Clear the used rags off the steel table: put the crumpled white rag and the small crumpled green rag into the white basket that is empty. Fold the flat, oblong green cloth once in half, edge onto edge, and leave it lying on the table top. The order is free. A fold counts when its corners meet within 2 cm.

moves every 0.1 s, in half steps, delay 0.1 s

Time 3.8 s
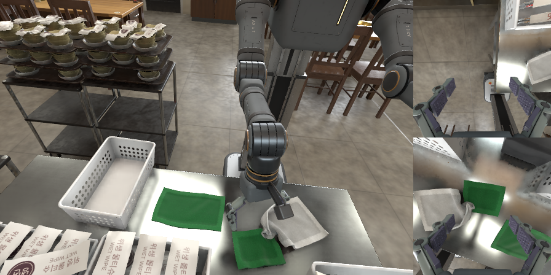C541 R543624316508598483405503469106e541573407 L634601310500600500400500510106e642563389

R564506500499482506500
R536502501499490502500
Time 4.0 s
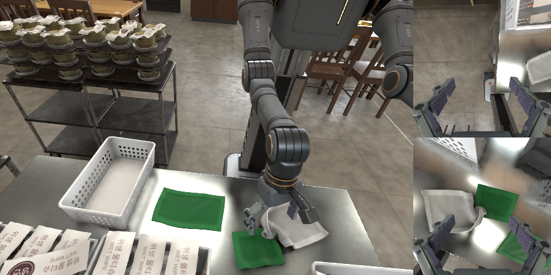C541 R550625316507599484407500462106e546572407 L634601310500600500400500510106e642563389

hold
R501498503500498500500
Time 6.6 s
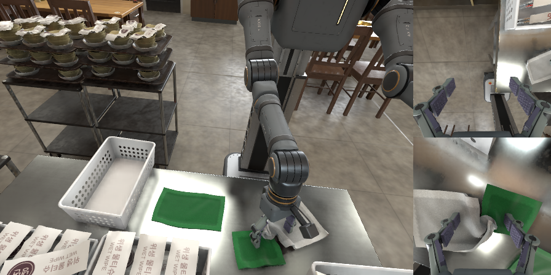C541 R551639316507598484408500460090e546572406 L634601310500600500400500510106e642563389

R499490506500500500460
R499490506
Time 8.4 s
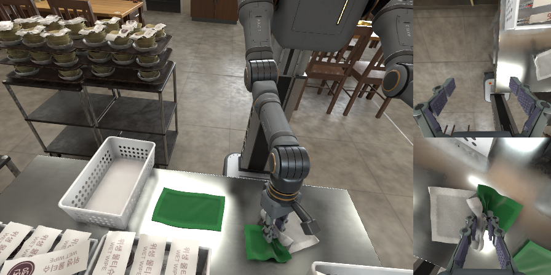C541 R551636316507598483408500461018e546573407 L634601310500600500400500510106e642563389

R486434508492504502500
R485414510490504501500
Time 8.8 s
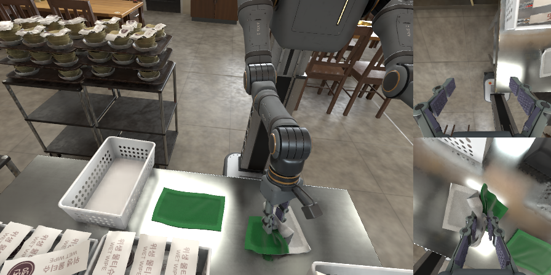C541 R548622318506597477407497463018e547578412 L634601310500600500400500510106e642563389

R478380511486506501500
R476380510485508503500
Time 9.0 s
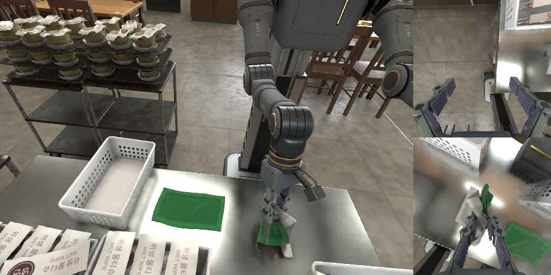C541 R546612318505596472406495465018e547579413 L634601310500600500400500510106e642563389

R468380512485508503500
R457386515485508503500
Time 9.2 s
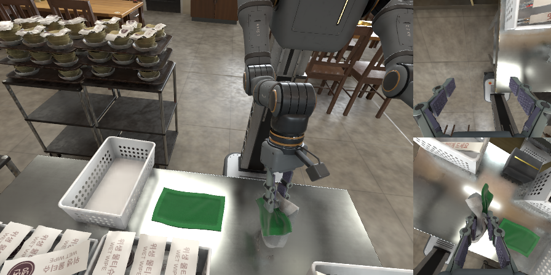C541 R544601319503594467406492468018e547579413 L634601310500600500400500510106e642563389

R438398521487510500500
R419414527491512495500
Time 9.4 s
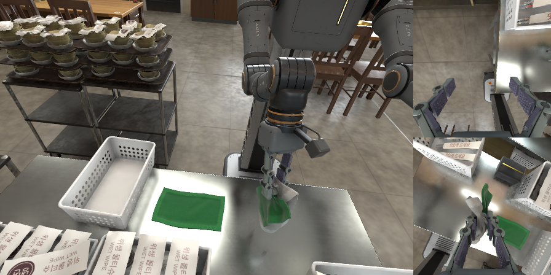C541 R539591321502593463405491471017e543579413 L634601310500600500400500510106e642563389

R403436531498514492500
R392456535504514489500
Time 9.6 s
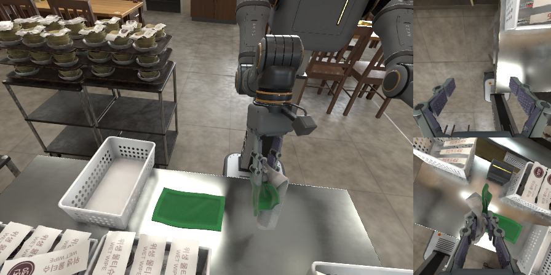C541 R531584324503592462404493475017e535578412 L634601310500600500400500510106e642563389

R385476535507516488500
R384488537507516488500
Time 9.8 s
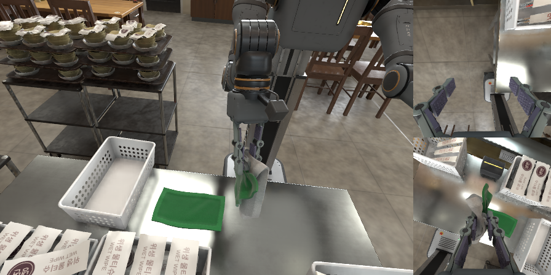C541 R520582327505593463402497479017e524577413 L634601310500600500400500510106e642563389

R384496537507514488500
R386498538507514488500
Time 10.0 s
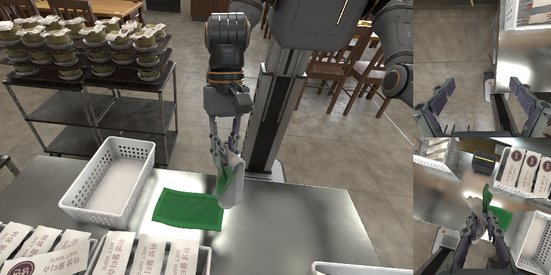C541 R509582330507593465401502483017e512575416 L634601310500600500400500510106e642563389

R384498537506516489500
R384500537507516492500
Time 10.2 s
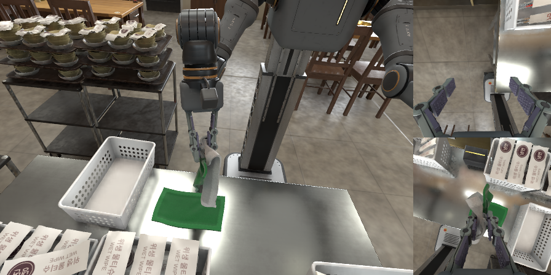C541 R499582333509594467401506487016e502572420 L634601310500600500400500510106e642563389

R384502537510518499500
R386504538512518507500
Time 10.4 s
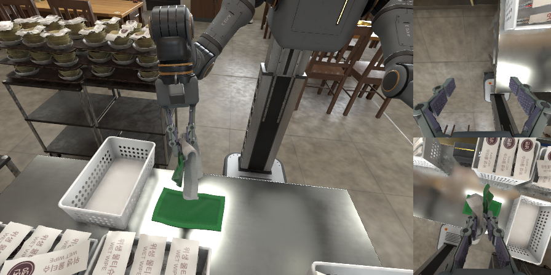C541 R487582337510595469401507492016e494569424 L634601310500600500400500510106e642563389

R386504538514518512500
R386506538513518514500
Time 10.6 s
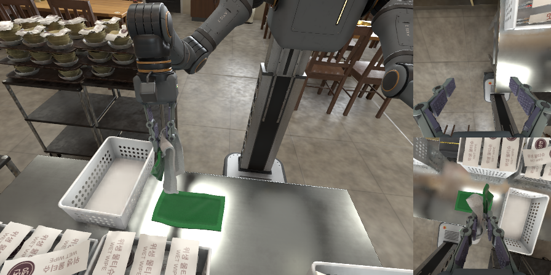C541 R477583340505596473400505498016e490565426 L634601310500600500400500510106e642563389

R386506538513520514500
R387506536515520515500
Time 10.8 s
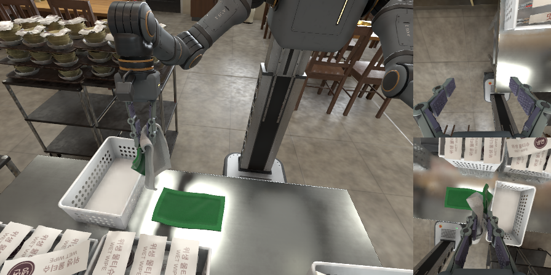C541 R466584343500597476400501504015e487563428 L634601310500600500400500510106e642563389

R395504534513518514500
R406504531513516514500
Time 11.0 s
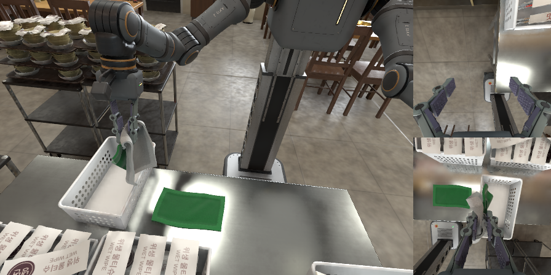C541 R455584346495598481400497509015e485560427 L634600310500600500400500510106e642563389

R424504527509512512500
R443502521509510509500
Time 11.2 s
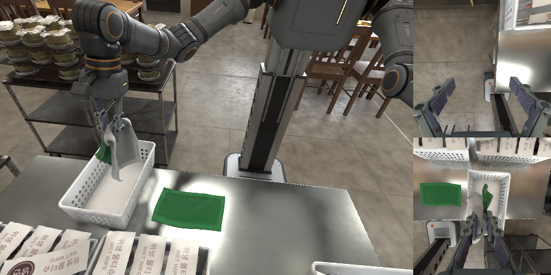C541 R447585349492598485401494513015e484558427 L634601310500600500400500510106e642563389

R467500514
hold
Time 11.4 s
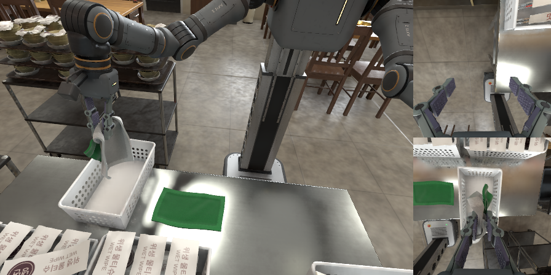C541 R443585350490599487401492514015e483556426 L634601310500600500400500510106e642563389

hold
R504498502501504503500
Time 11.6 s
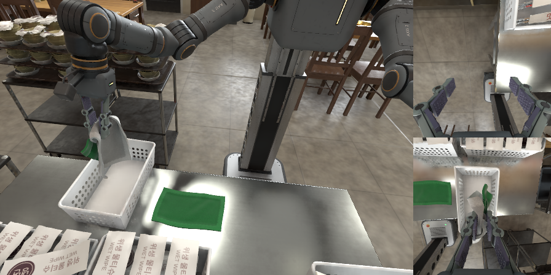C541 R442585350490599487401492514015e483556426 L634601310500600500400500510106e642563389

hold
R504498502501502503500
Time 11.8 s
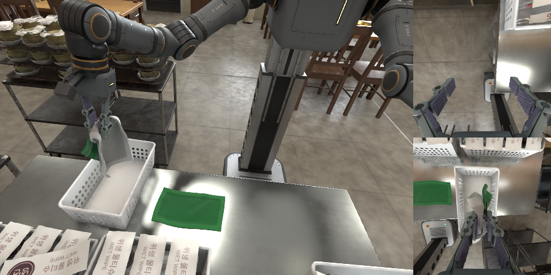C541 R442585350489599487402491515015e484556426 L634601310500600500400500510106e642563389

hold
R503496504
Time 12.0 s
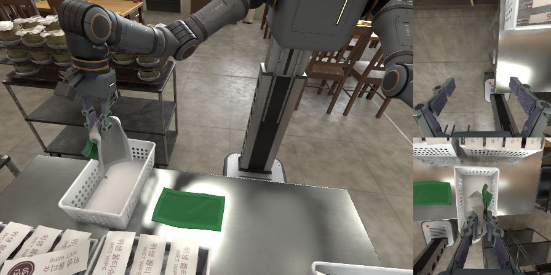C541 R442586350489599487402491515015e484557426 L634601310500600500400500510106e642563389

hold
hold
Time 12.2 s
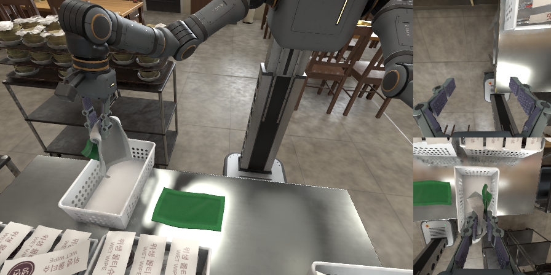C541 R442585350489599487402491515015e484556426 L634601310500600500400500510106e642563389

hold
hold
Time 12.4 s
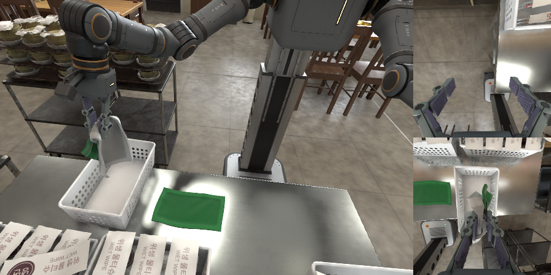C541 R442585350489599487402491515015e484556426 L634601310500600500400500510106e642563389

hold
hold
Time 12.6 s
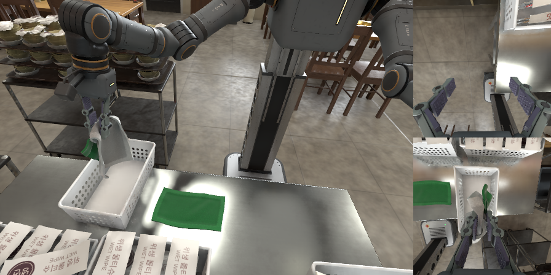C541 R442585350489599487402491515015e484556426 L634601310500600500400500510106e642563389

hold
hold
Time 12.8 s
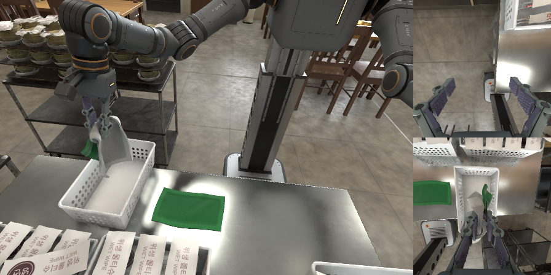C541 R442585350489599487402491515015e484556426 L634601310500600500400500510106e642563389

R504524502
R504554502
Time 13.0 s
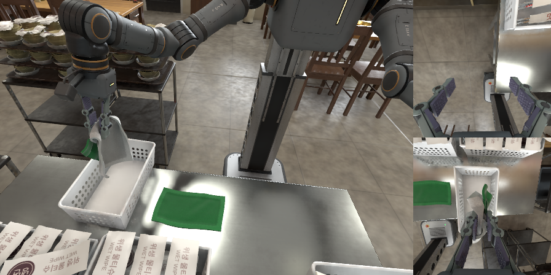C541 R442586350489599487402491515015e484557426 L634601310500600500400500510106e642563389

R502586501
R501602503
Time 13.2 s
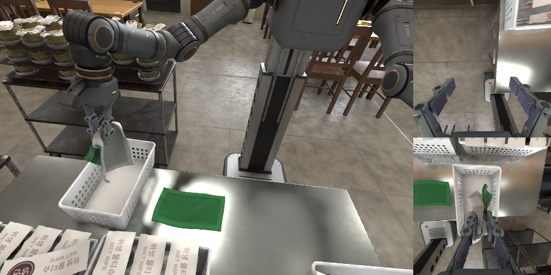C541 R443594350489599488401491515015e485559427 L634601310500600500400500510106e642563389

R501612503499500502500
R503614504
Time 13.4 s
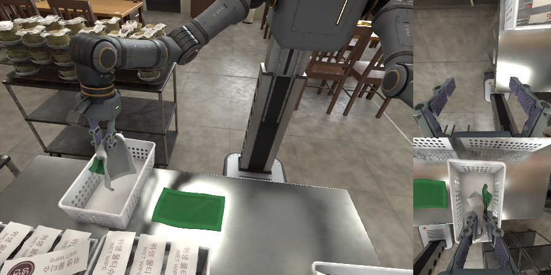C541 R442605350489599487401491514015e486562429 L634601310500600500400500510106e642563389

R504606502
R504590502498502504540
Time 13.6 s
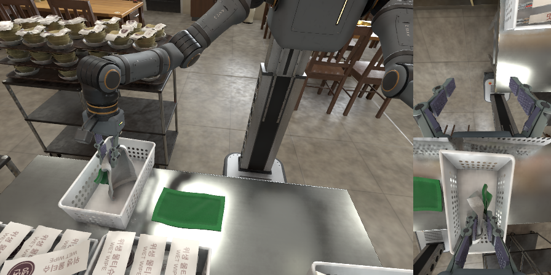C541 R442616350489599487401491514015e488565429 L634601310500600500400500510106e642563389

R504568502498502504540
R503548504499502502536
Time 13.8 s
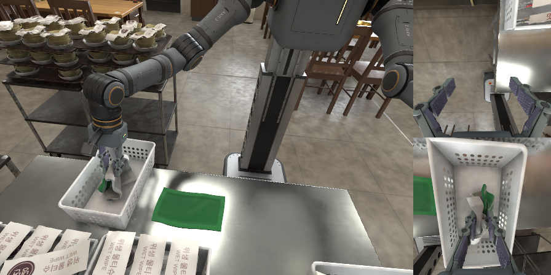C541 R442623350489598487401491514029e489567429 L634601310500600500400500510106e642563389

R503526504499500502500
hold
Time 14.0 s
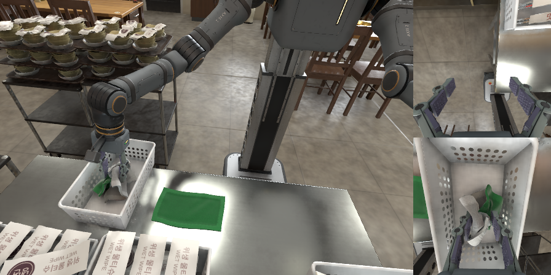C541 R442627350489598487402491515050e490567428 L634601310500600500400500510106e642563389

hold
hold
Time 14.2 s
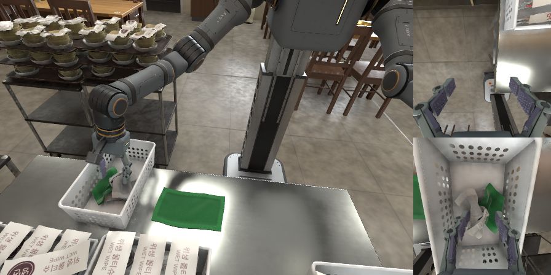C541 R442627350488598487402490514056e490568428 L634601310500600500400500510106e642563389

hold
hold
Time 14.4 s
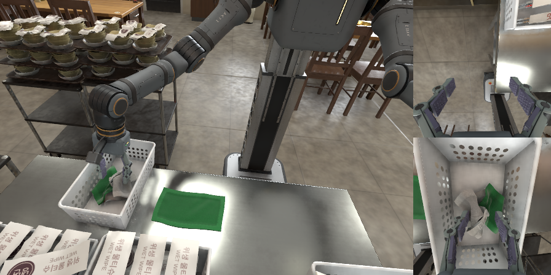C541 R442627350488598487402490514056e490568428 L634601310500600500400500510106e642563389

hold
hold
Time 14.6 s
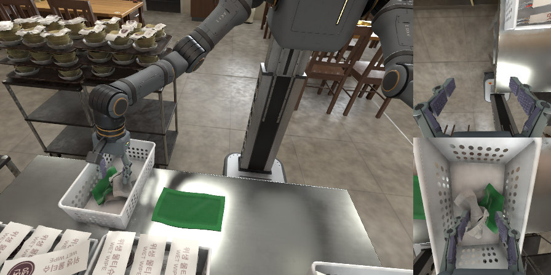C541 R442627350488598487402490514056e490568428 L634601310500600500400500510106e642563389

hold
R504496502
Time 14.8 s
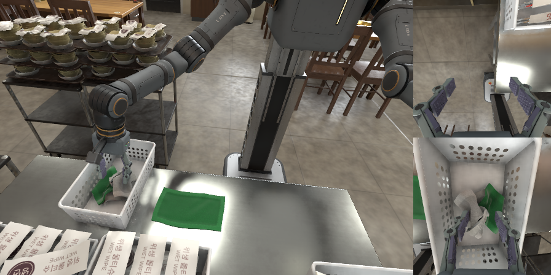C541 R442627350488598487402490514056e490568428 L634601310500600500400500510106e642563389

R506496501
hold
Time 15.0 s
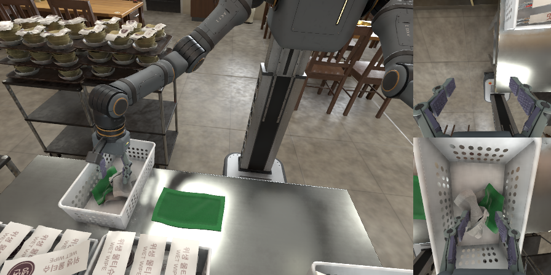C541 R443627350488598486402490515056e490568428 L634601310500600500400500510106e642563389

hold
hold
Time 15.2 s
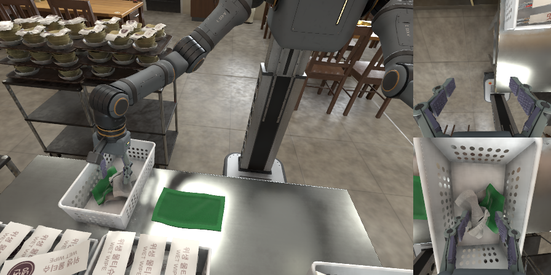C541 R443627350488598487402490514056e490568428 L634601310500600500400500510106e642563389

R501472503
R500442504501502498500
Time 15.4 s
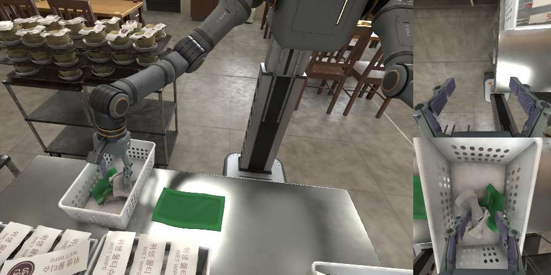C541 R443626350488598487402490514056e490568429 L634601310500600500400500510106e642563389

R500410504
R504396502
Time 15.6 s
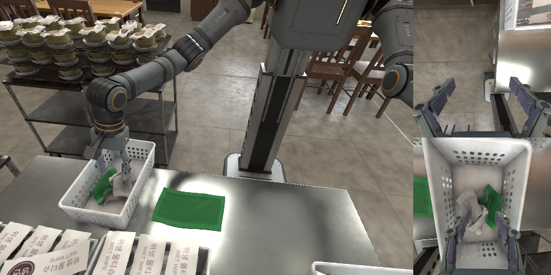C541 R443618350489598487402491515056e488566429 L634601310500600500400500510106e642563389

R518386496
R537388491499500497488
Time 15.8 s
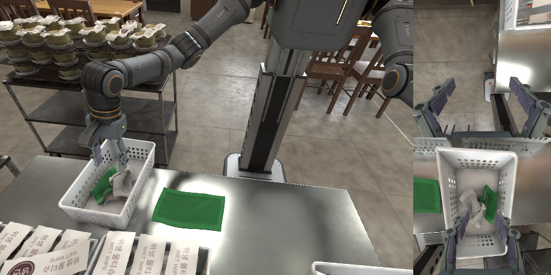C541 R443608349488598487402491515056e487564429 L634601310500600500400500510106e642563389

R568410480498500492500
R593442471494502485477
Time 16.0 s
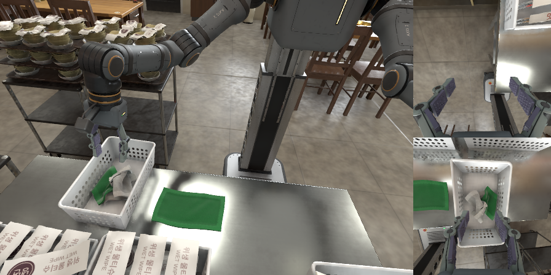C541 R448599348490599486402492515051e487563428 L634601310500600500400500510106e642563389

R611478463493502483500
R615510460494502481490
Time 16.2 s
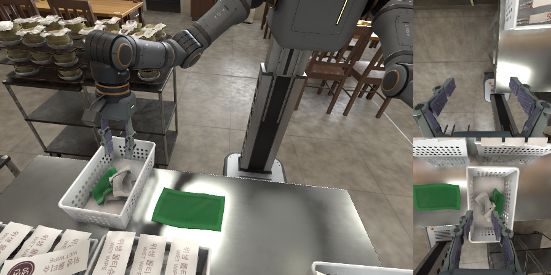C541 R458596344495599484401498516033e489564426 L634601310500600500400500510106e642563389

R601548466500500484500
R581578473505500487500
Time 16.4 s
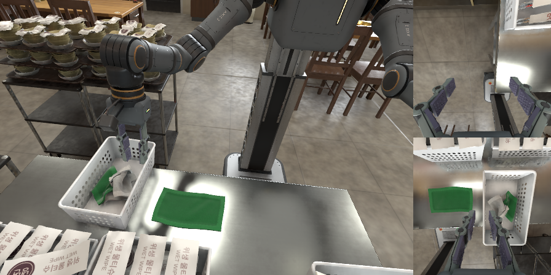C541 R468599341500599483401503517030e493567424 L634601310500600500400500510106e642563389

R552594485508500490500
R529596493510500494500
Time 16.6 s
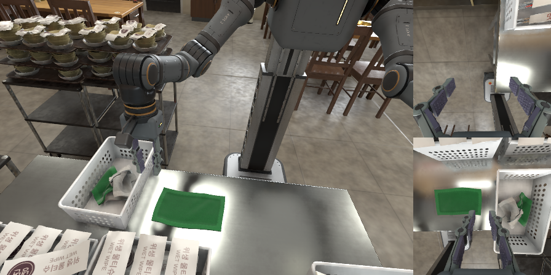C541 R474608338504599486402506517030e498570422 L634601310500600500400500510106e642563389

R512582500508500498500
R506564501505500498500
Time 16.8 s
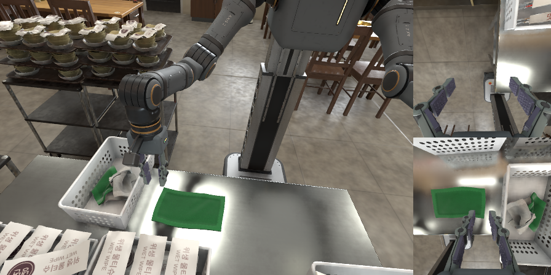C541 R475617338505599489402507517030e500571420 L634601310500600500400500510106e642563389

R504536502
hold
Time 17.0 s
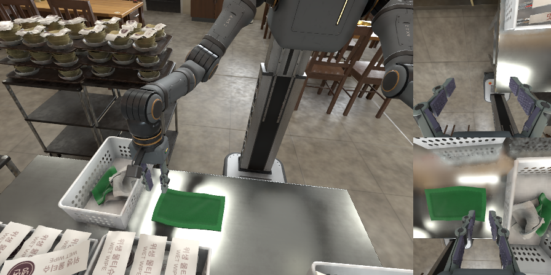C541 R475622338505599491402507517030e501571420 L634601310500600500400500510106e642563389

hold
hold
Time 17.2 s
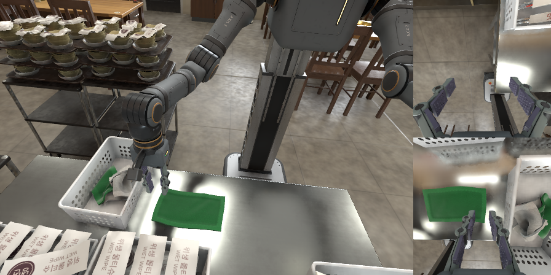C541 R475622338505599490402507517030e501571420 L634601310500600500400500510106e642563389

R502520501505500498500
R500544500510498499500
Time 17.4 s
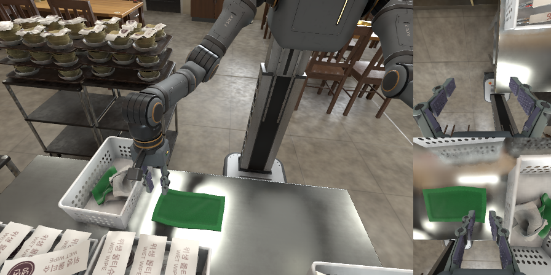C541 R475623338505599491402507517030e502571419 L634601310500600500400500510106e642563389

R502558501513498498500
R502552501512498500500
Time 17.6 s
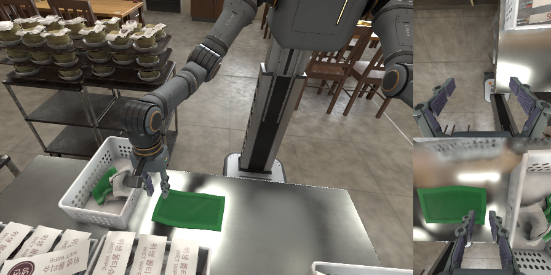C541 R475629338507600496402507517030e503568415 L634601310500600500400500510106e642563389

R504542502
R503532504
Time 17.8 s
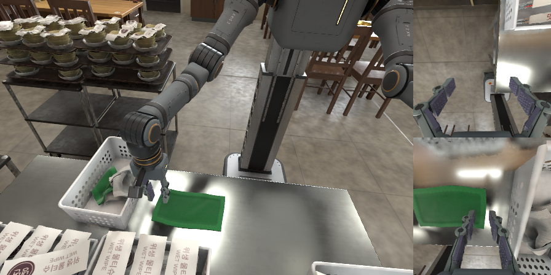C541 R475634337507600499402507517030e505566412 L634601310500600500400500510106e642563389

R502522505
R502512505500500500500
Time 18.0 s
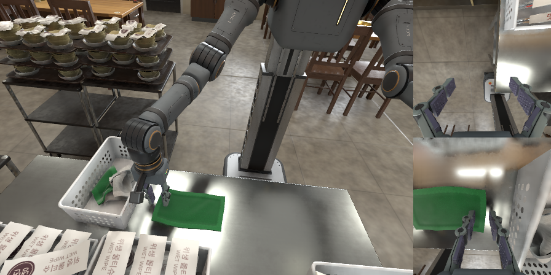C541 R475637338507600499402507516030e505566412 L634601310500600500400500510106e642563389

R501506503
R504502502500500500492
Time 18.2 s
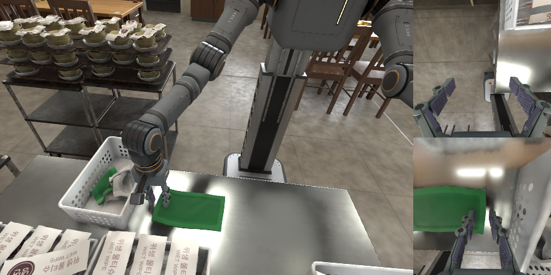C541 R475637338507600499402507516030e505565411 L634601310500600500400500510106e642563389

R506502501
R511502501500500500471
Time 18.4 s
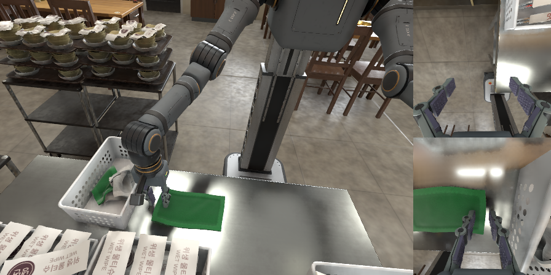C541 R475637337507600499402507516023e506565411 L634601310500600500400500510106e642563389

R512502502
R511502504
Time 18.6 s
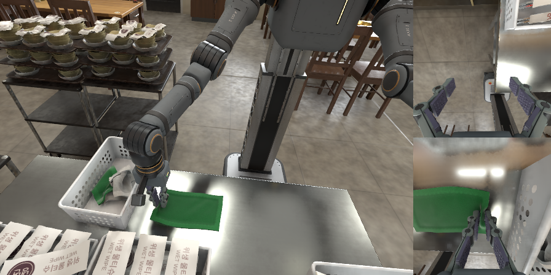C541 R476638337507600499402507516004e506565410 L634601310500600500400500510106e642563389

R509502505
hold
